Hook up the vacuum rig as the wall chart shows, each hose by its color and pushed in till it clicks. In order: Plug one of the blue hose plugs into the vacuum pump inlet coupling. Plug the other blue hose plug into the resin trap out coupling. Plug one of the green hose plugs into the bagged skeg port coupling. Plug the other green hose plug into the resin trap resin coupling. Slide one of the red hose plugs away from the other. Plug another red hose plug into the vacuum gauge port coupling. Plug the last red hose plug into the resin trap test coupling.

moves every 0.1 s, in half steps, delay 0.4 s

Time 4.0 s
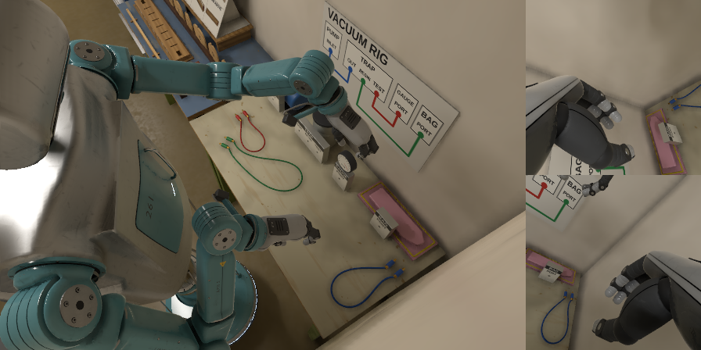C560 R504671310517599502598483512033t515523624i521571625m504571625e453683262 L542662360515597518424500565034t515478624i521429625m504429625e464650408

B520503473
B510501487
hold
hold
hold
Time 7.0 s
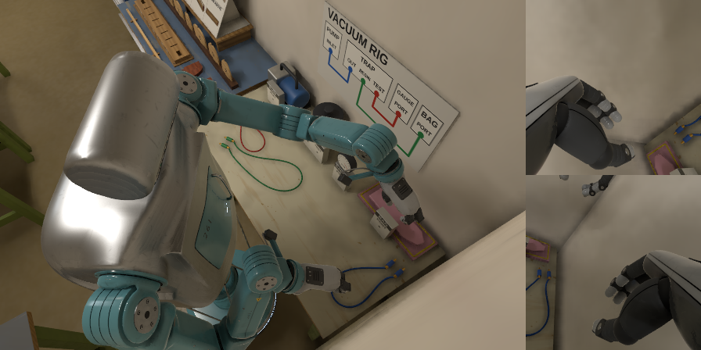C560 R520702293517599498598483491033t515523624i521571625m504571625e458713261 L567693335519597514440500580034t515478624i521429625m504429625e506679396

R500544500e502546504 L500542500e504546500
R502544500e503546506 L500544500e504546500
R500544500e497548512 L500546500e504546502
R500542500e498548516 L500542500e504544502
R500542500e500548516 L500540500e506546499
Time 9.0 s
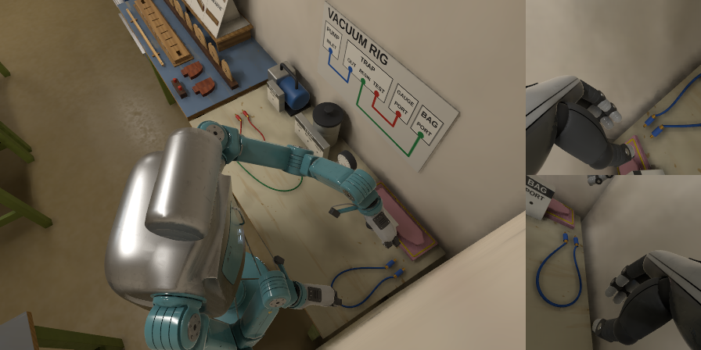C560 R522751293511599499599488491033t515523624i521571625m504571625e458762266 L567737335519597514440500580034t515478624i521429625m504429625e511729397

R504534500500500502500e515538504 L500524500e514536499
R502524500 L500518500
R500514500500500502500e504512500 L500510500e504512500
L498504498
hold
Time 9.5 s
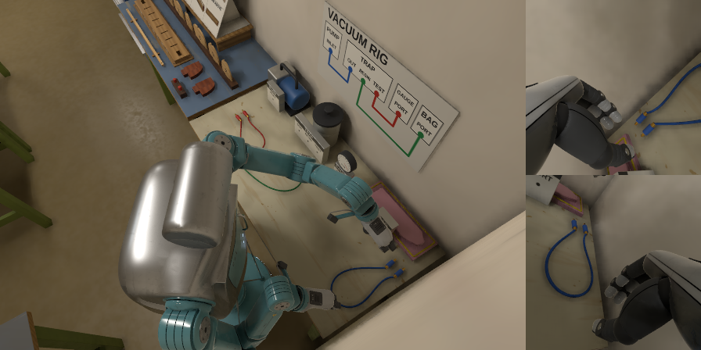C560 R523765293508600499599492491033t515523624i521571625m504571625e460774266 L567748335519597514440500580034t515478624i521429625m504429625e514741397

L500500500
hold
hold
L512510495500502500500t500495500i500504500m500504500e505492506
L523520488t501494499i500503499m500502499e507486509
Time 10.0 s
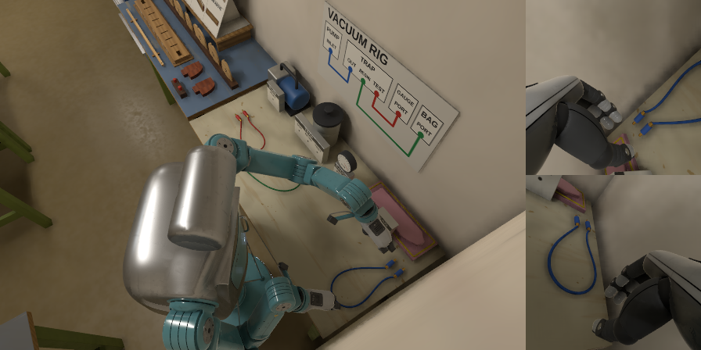C560 R523768293507600499599493491033t515523624i521571625m504571625e461778266 L567750335519597514440500580034t515478624i521429625m504429625e515744397

L530530483500504500500t501483496i500510497m500506498
L532536480t500498500i500501500m500501500
L536544480500504500500t501491498i500506499m500504499
L538550482500504498500t500506502i500497502m500500501
L536554482500504498500i500498501
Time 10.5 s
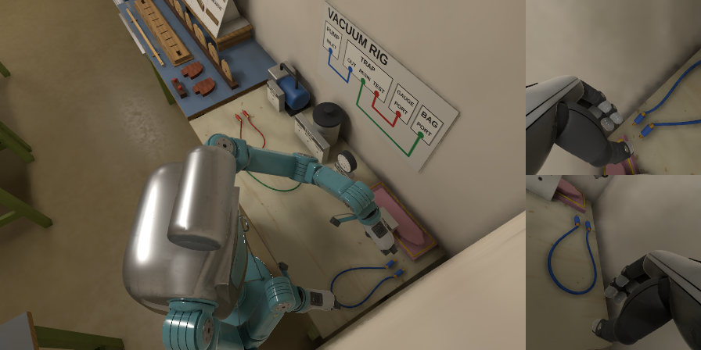C560 R523768293507600499599493491033t515523624i521571625m504571625e461778266 L570752333519597514441500580025t515473624i521433625m504432625e516743398

L532556482
L529556485
L523554488
L517552492
L512548495
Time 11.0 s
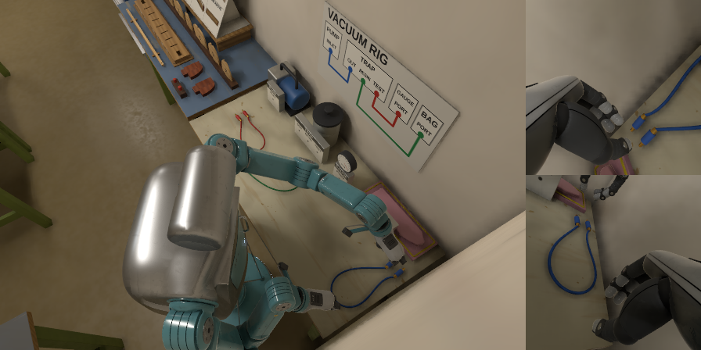C560 R523768293507600499599493491033t515523624i521571625m504571625e461778266 L580765328520597514443500582021t516471624i521434625m504434625e516743394

L510542497
L508536499
L504522500
L500508500500502500500
hold
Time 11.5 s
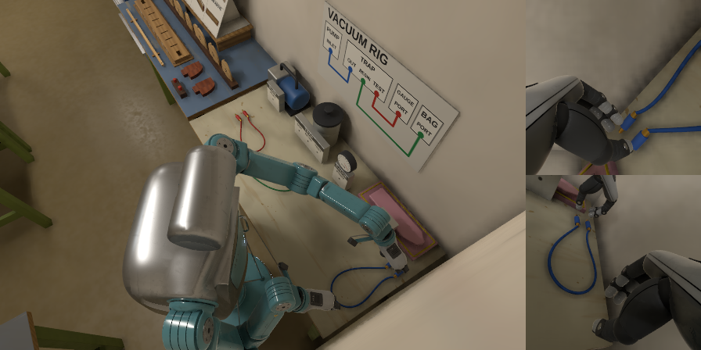C560 R523768293507600499599493491033t515523624i521571625m504571625e461778266 L585778326520597514444500583023t515472624i521434625m504434625e514746390

hold
hold
L500504502
L500510502
L500512502
L500512502
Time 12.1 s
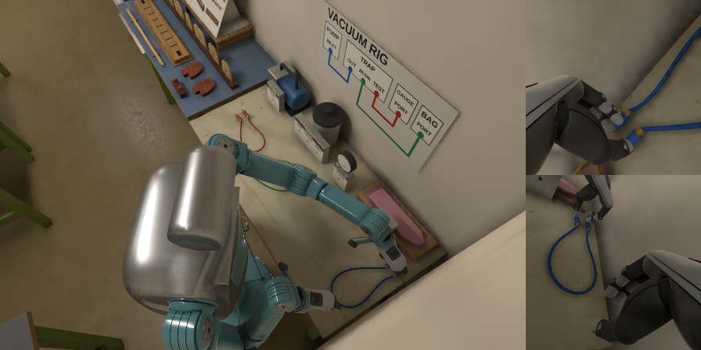C560 R523768293507600499599493491033t515523624i521571625m504571625e461778266 L586782326520597514444500583023t515472624i521434625m504434625e514747389

L500510500
L498510500498498500500
L498510500
L500510502500500500500
L502510502
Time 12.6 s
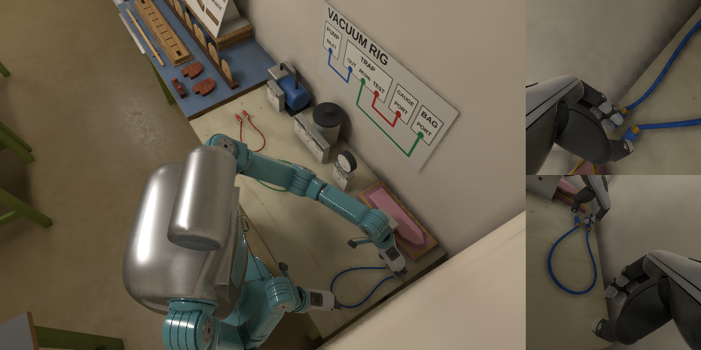C560 R523768293507600499599493491033t515523624i521571625m504571625e461778266 L586785326520597514444500583023t515472624i521434625m504434625e513748389

L500510502
L498508502
L500506502
hold
L500502498
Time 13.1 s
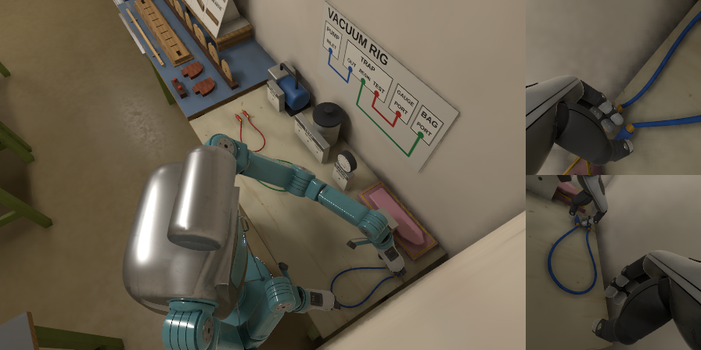C560 R523768293507600499599493491033t515523624i521571625m504571625e461778266 L586787326520597513444500583023t515472624i521434625m504434625e512749389

hold
L500502500
L500502500
L500502500
L500504500
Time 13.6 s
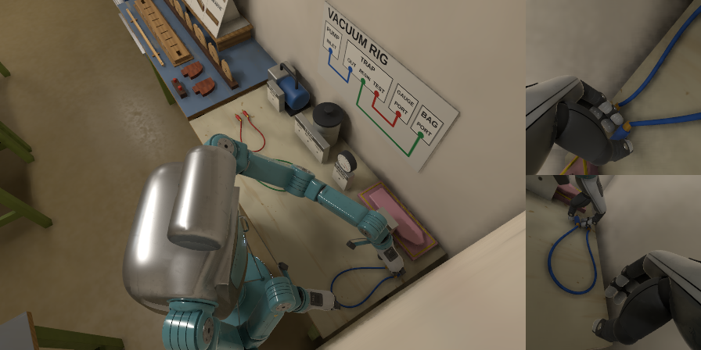C560 R523768293507600499599493491033t515523624i521571625m504571625e461778266 L586788326520597513444500583023t515472624i521434625m504434625e512749389

hold
L500504500
hold
L500502500
L500504500
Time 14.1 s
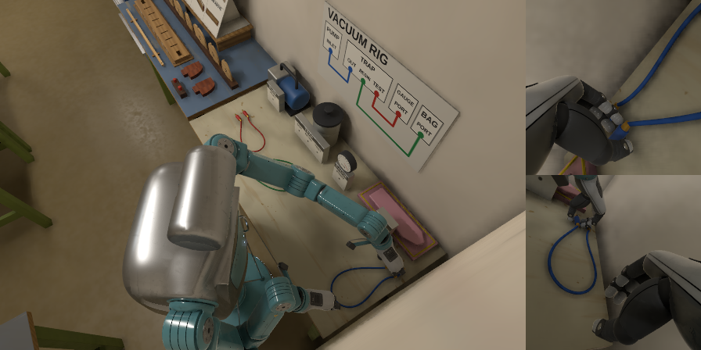C560 R523768293507600499599493491033t515523624i521571625m504571625e461778266 L586789326520597513444500583023t515472624i521434625m504434625e512749389

hold
L500500500
Li500499500
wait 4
L498498500
hold
hold
hold
L502500500t500495500i500504500m500505500
hold
L502500498t500495500i500504500m500505500
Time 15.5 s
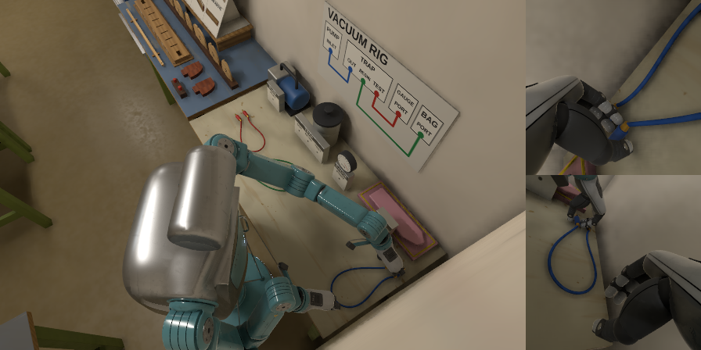C560 R523768293507600499599493491033t515523624i521571625m504571625e461778266 L585789326520597513444500583023t515472625i521434625m504434625e512750389

Lt500495500i500504500m500505500
Lt500495500i500504500m500505500
Lt499500500i500503500m500500499
Lt501487495i500507497m500504497
Lt503473489i499515494m500508496
Lt504465482i499521490m500511495
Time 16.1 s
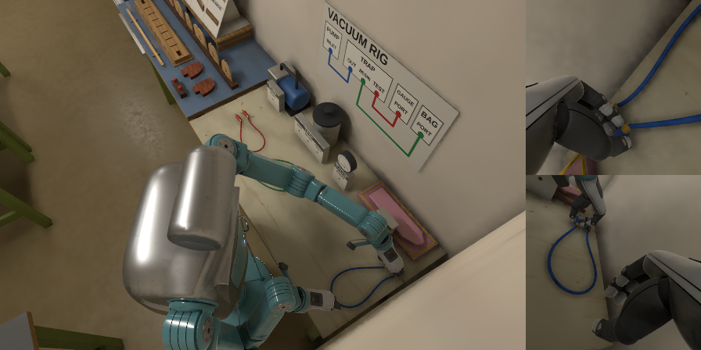C560 R523768293507600499599493491033t515523624i521571625m504571625e461778266 L586789326520597513444500583012t516467625i521439625m504440626e512749389

Lt504467483
L500500500t504468484i498522490m501511495
L498488500m501512495
L496476498t504473488i497518493m501510496
L494472501t503484493i500512495m501506497
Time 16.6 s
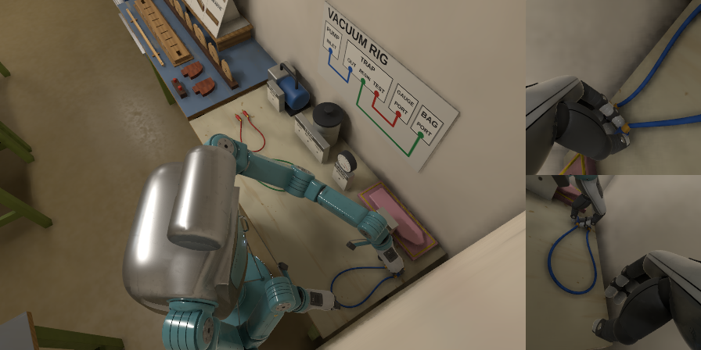C560 R523768293507600499599493491033t515523624i521571625m504571625e461778266 L586789326520597513444500583006t515463623i523441625m503441624e512749389

L494466501t504487494i500512495m501503499
L488466501t501510505i501497502m500497503
L502508500t501506505i501500502m500500503
Lm500501502
Lt500499501i500504500m500504500
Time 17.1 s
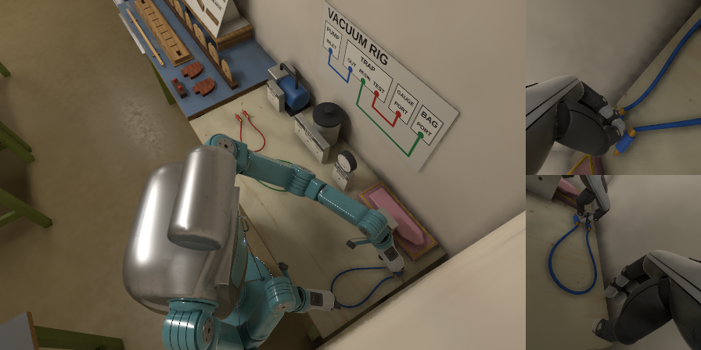C560 R523768293507600499599493491033t515523624i521571625m504571625e461778266 L585785326520597513444500583000t514452620i520445624m504447622e513749389

Li500506500
Lt501486495i499509497m500504498
Lt502483493i499510495m500504497
L502502502496496504500t501494496i500501497m500497499
L502502504495492509500t501511500i500488501m500490501
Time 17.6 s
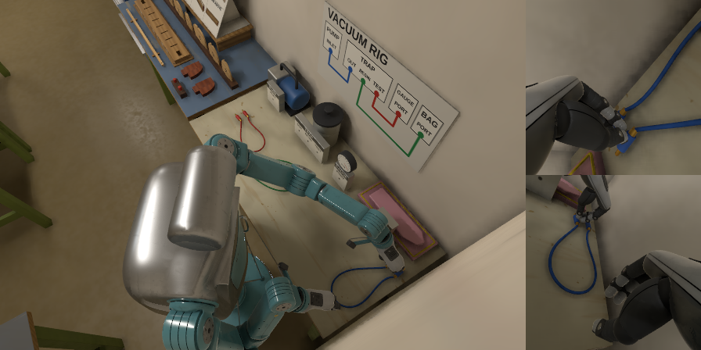C560 R523768293507600499599493491033t515523624i521571625m504571625e461778266 L585784326520597513444500583000t515458625i521445626m504448625e513748389

L502500504493490511500t500520501i500486500m500486501
L502500504491490511500t500519502i500487501m500486501
L505500506491492509500i500493500
L504500504495494509500
L502500502496496504500
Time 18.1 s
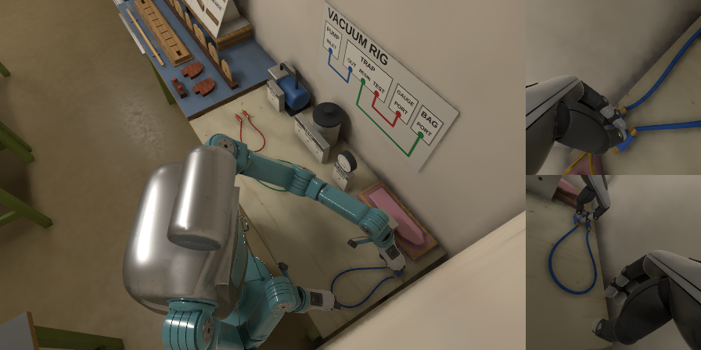C560 R523768293507600499599493491033t515523624i521571625m504571625e461778266 L585784326515598512441500581002t515460623i521441625m504443625e513748389

L500500500
hold
hold
L500502500
L500506500
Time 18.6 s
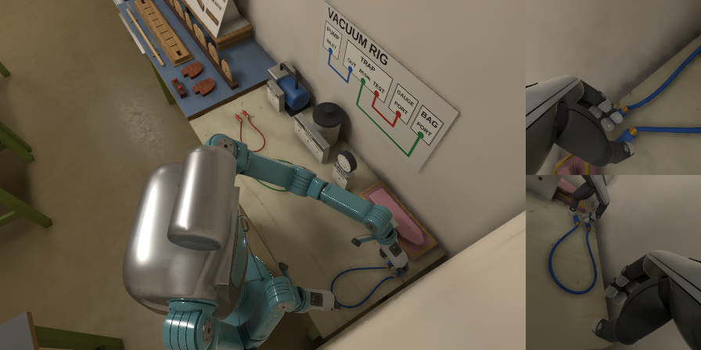C560 R523768293507600499599493491033t515523624i521571625m504571625e461778266 L585784327508599506436500577028t515475625i521431626m504431625e513747389

L500510502502500502500
L500512500
L500512500
L500512500
L500510500
L498508500
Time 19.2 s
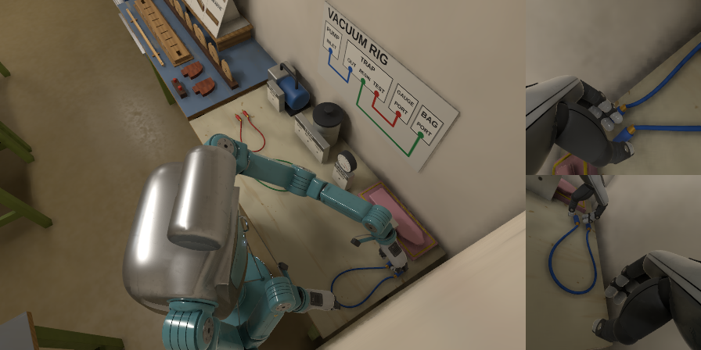C560 R523768293507600499599493491033t515523624i521571625m504571625e461778266 L585785327508599507436500577029t515475625i521431626m504431625e513748389

hold
L500502500
hold
L500502500
hold
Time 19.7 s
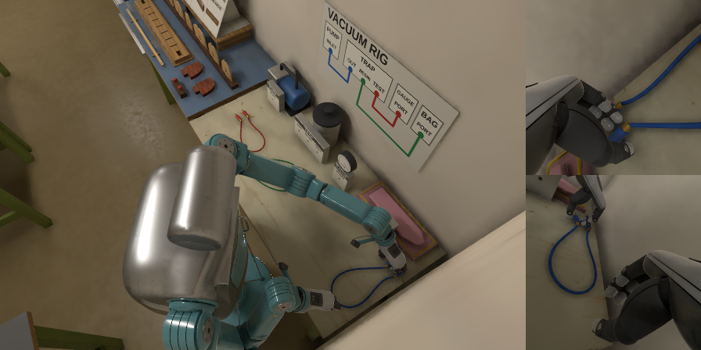C560 R523768293507600499599493491033t515523624i521571625m504571625e461778266 L585788327508599507436499577029t515475625i521431626m504431625e513748388

L500502502
L500502500
L500504500
hold
L500502500
L500502500
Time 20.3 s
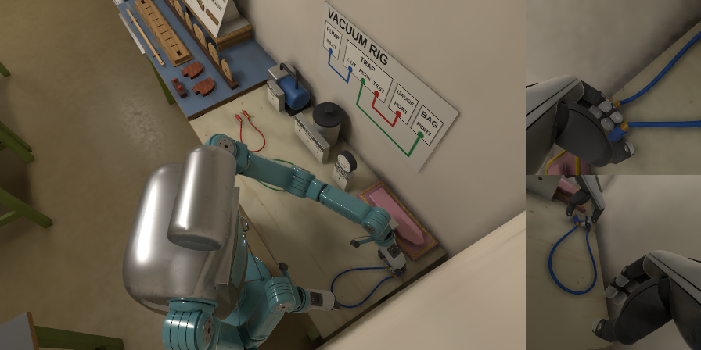C560 R523768293507600499599493491033t515523624i521571625m504571625e461778266 L585789327508599507436499577029t515475625i521431626m504431625e512749388

hold
L500502500
L500504500
hold
L500506500
L500500500
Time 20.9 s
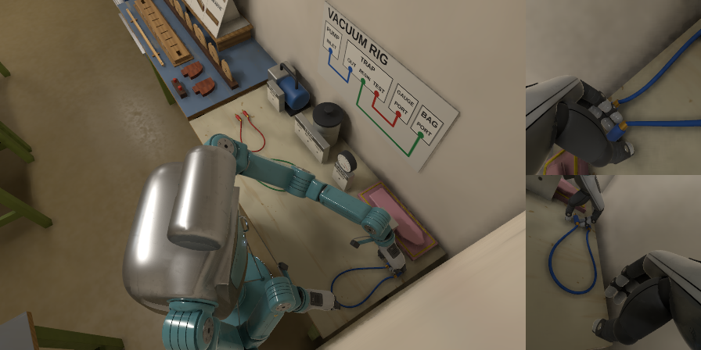C560 R523768293507600499599493491033t515523624i521571625m504571625e461778266 L585789327508599507436499577028t515475625i521431625m504431625e512749388

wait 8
Lt500493500i500505500m500505500
hold
Lt500493500i500506500m500505500
L500502500t500494500i500506500m500505500
Lt500495500i500506500m500505500
Lt500494500i500506500m500506500
Lt501492497i500505498m500502498
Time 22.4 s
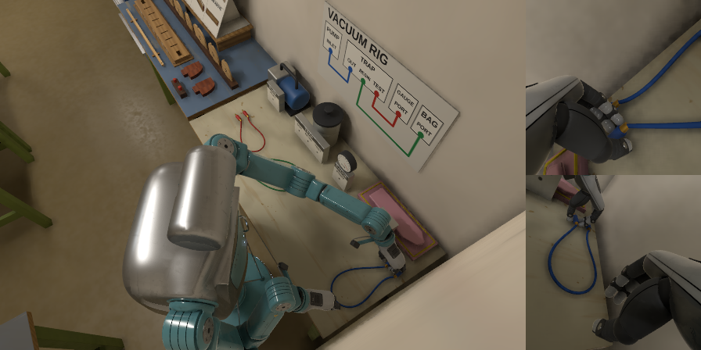C560 R523768293507600499599493491033t515523624i521571625m504571625e461778266 L585789327508599507436499577019t515469625i521435626m504436625e512749388

Lt502479492i499513495m500506497
Lt504467484i499520490m500510494
Lt503473488i499518492m500509496
Lt502476489i498517493
hold
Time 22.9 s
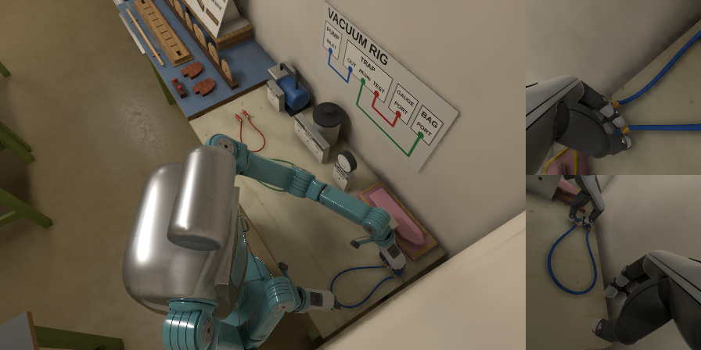C560 R523768293507600499599493491033t515523624i521571625m504571625e461778266 L585789327508599507436499577010t515465625i521440626m504439625e512749388

Lt503475489
hold
Lt503473488i499518492
Lm501510496
Lt503472487i498519492
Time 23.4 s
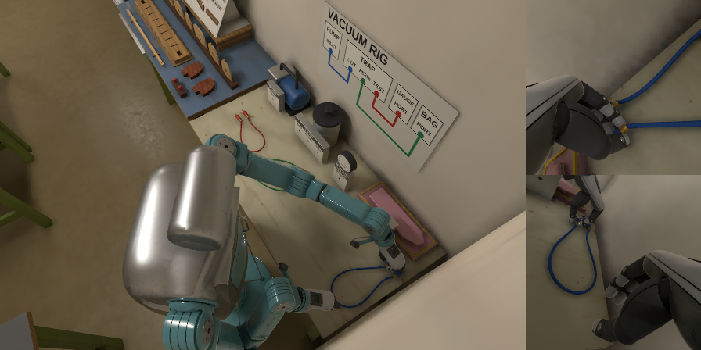C560 R523768293507600499599493491033t515523624i521571625m504571625e461778266 L585790327508599507436499577008t515463624i521441625m503440625e512749388

hold
Lt504471487
Lt504470486i499520491m501511495
hold
L500500500
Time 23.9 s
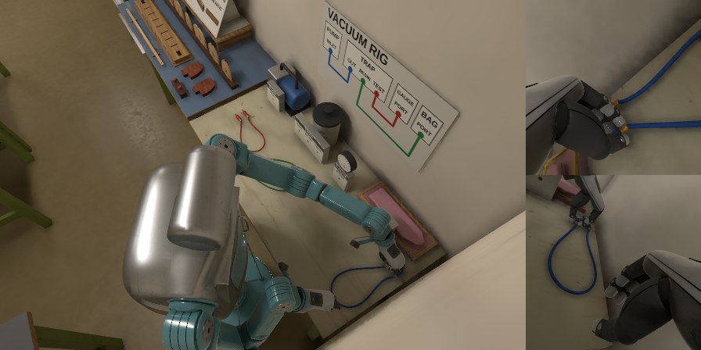C560 R523768293507600499599493491033t515523624i521571625m504571625e461778266 L585789327508599507436499577008t515463624i522441625m504439625e512749388

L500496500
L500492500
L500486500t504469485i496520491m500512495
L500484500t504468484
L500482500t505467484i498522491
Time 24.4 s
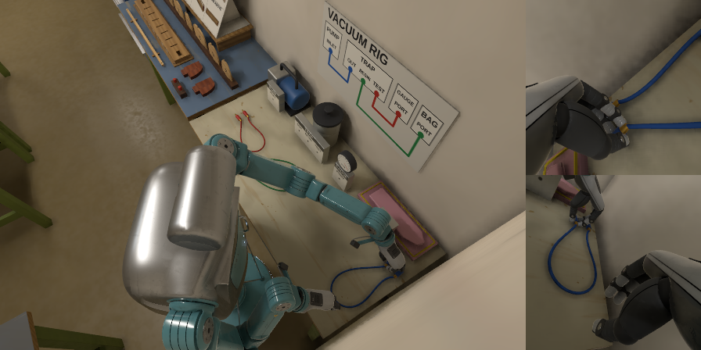C560 R523768293507600499599493491033t515523624i521571625m504571625e461778266 L585789327508599507436499577007t515463624i523442625m505439625e512749388

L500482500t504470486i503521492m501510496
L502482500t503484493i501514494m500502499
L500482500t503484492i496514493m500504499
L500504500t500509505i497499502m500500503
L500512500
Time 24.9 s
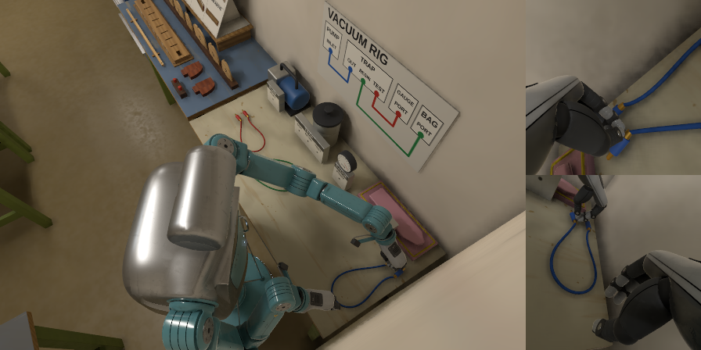C560 R523768293507600499599493491033t515523624i521571625m504571625e461778266 L585786327508599507436499577000t516452620i522446624m504448622e513748389

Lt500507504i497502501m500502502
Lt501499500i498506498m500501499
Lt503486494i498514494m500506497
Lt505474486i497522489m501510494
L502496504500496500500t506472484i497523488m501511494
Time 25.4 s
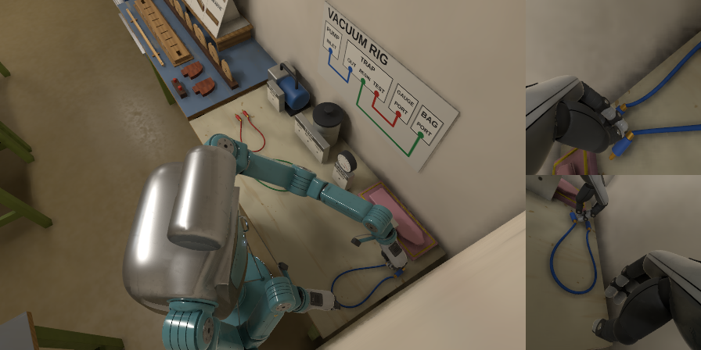C560 R523768293507600499599493491033t515523624i521571625m504571625e461778266 L585785327508599507436499577000t514453622i522446626m504448625e513748389

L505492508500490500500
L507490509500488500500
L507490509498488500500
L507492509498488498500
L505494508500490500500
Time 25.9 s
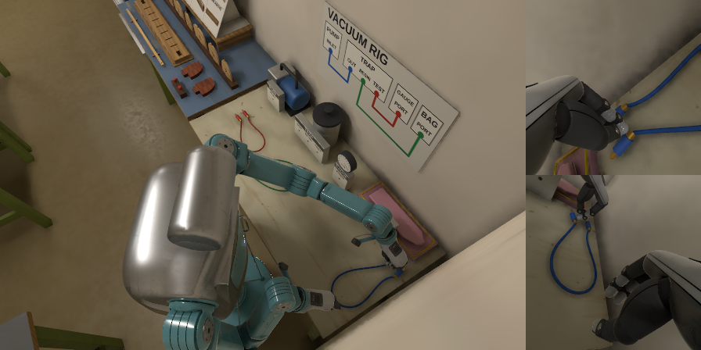C560 R523768293507600499599493491033t515523624i521571625m504571625e461778266 L585784328508599508435499576000t514450621i522450625m505449625e513748389

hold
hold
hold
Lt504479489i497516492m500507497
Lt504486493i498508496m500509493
